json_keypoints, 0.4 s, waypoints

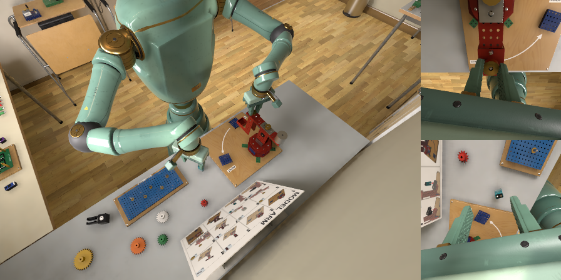R 445 -282 233, 0 0 -100, -94 -34 0, 59. L 445 65 219, -2 0 -100, -36 -93 1, 22. Base. Camera 703 -434 913, -36 34 -87, 70 71 -1
{"right": {"points": [444.6, -281.9, 353.2, 481.7, -268.5, 233.2, 407.6, -295.2, 233.1]}, "left": {"points": [448.0, 64.9, 338.9, 437.9, 45.2, 219.1, 453.0, 84.7, 218.8]}, "base": [0.0, 0.0, 0.000]}

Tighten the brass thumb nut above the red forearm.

{"right": {"points": [444.3, -281.8, 353.3, 481.4, -268.5, 233.3, 407.4, -295.2, 233.3]}, "left": {"points": [448.0, 64.7, 339.5, 440.9, 56.0, 219.6, 449.4, 74.3, 219.4]}}
